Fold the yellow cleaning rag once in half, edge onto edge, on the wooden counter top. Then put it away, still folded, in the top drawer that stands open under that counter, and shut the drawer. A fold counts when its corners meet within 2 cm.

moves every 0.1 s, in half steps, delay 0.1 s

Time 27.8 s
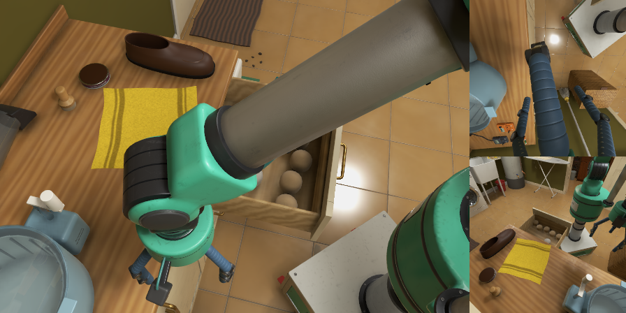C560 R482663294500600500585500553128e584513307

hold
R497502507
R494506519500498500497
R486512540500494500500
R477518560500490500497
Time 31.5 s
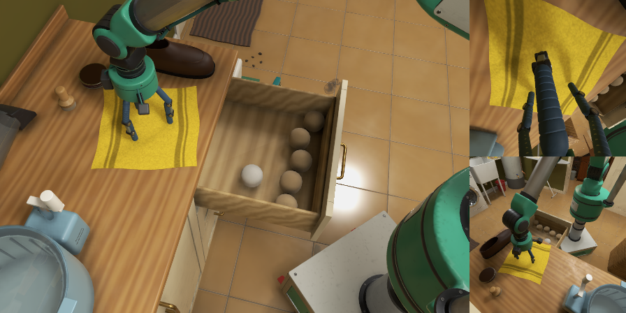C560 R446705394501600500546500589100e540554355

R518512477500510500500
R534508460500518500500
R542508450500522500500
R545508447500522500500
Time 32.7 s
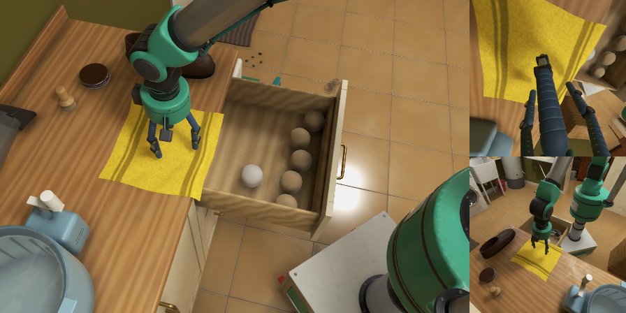C560 R468697375499600501568500573084e554537344

R557458487499500497500
R538472492
R518488494
R505496498
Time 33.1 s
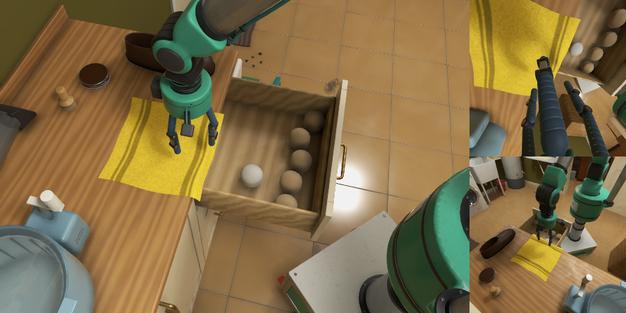C560 R478689373499600500568500573080e565528340

hold
hold
R504500502498500504500
R506502500498500510500
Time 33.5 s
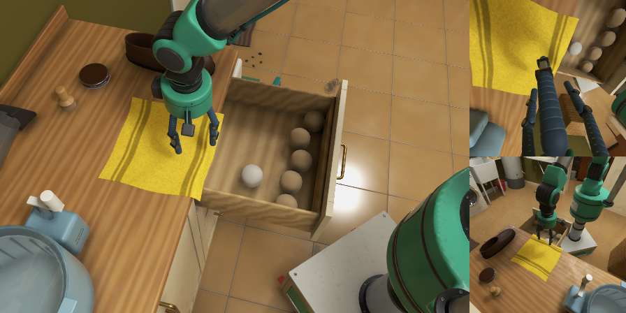C560 R478689373500600500568500573080e566527340

R515506500496498520500
R518510499496496531497
R524510499496496537500
R526510500495496539496
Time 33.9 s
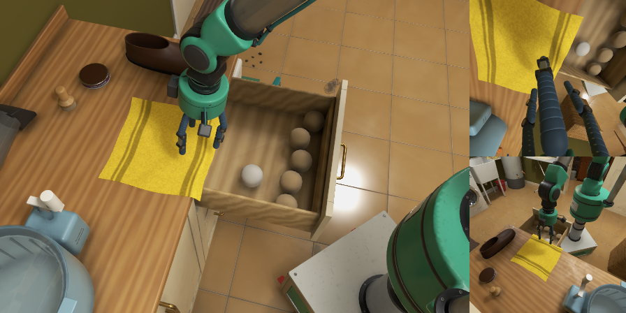C560 R481691373483599497566513574080e572525341

R523510501496496535500
R521508502498498532500
R519508501499498530500
R519510501499498530500
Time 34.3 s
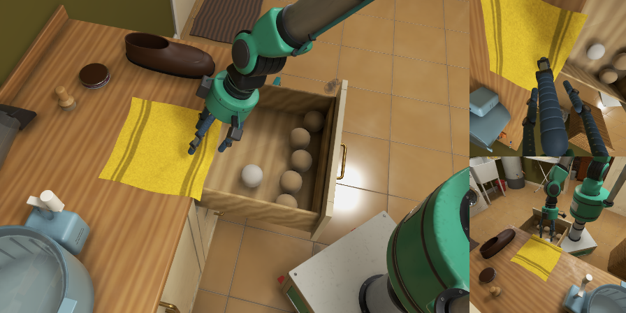C560 R485693372460592494559530575076e585525340

R517512501499498530500
R515516500500498530500e560548486
R513520499502498531500
R511526500505500530500
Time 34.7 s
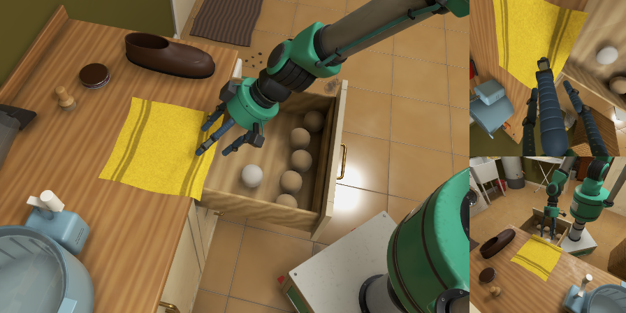C560 R489696373443582493550542576076e600536336

R510526496506500533500
R510530496506500533500
R510536497508500534500
R510536497509500536500
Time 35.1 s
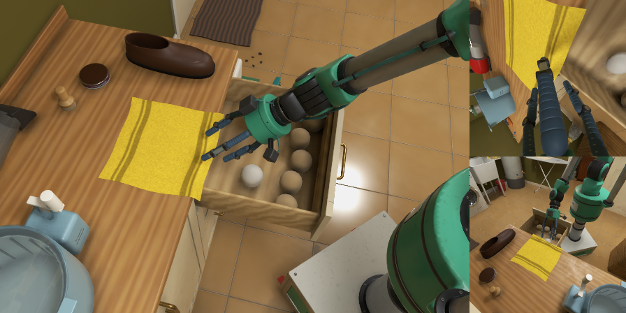C560 R491702372426567495540549577076e611551332

R502536501509500536500
R482524508508502527500
R461514510506502518500
R455502510
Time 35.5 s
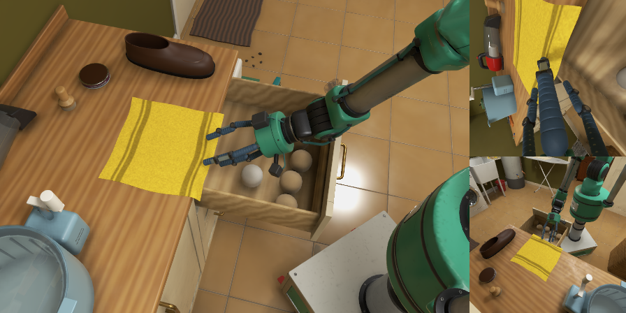C560 R489708373414551499530552580076e603557339

R462494508500500504495
R479478504499500502500
R498470499500500500473
R507464499
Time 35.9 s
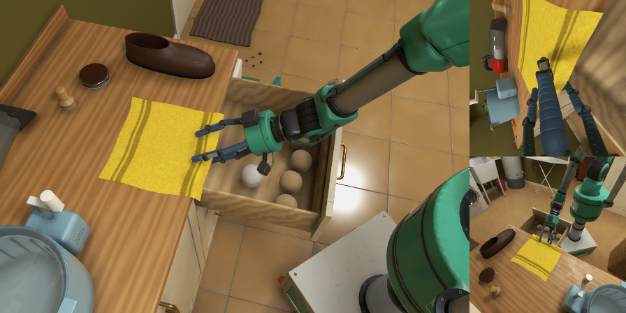C560 R483706374413549499528552580074e599559340

R507468499500500500476
R492466503
R481474505500500500489
R478488506
